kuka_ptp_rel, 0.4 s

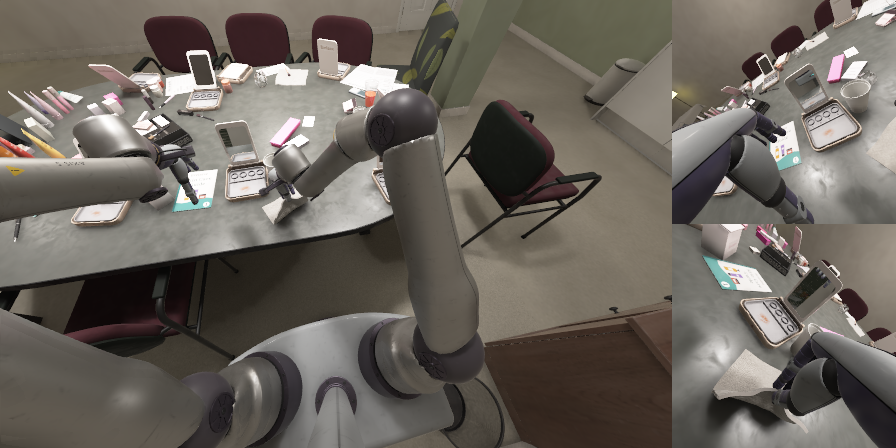R joints -24 48 111 -107 20 100, 555 43 83, -4 -6 -100, 93 37 -6, 0, tips 16 39 138, 23 56 138, 6 53 138, -12 53 134. L joints -4 15 121 -79 25 76, 537 274 228, 0 0 -100, -99 -17 0, 106, tips 16 12 136, 28 -115 137, 5 -116 138, -18 -116 134. Camera 37 -16 689, 52 -12 -85, -23 -97 0

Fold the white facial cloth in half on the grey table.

R: PTP_REL {A1 -0.34, A2 1.31, A3 -2.78, A4 6.37, A5 -1.36, A6 -6.74}
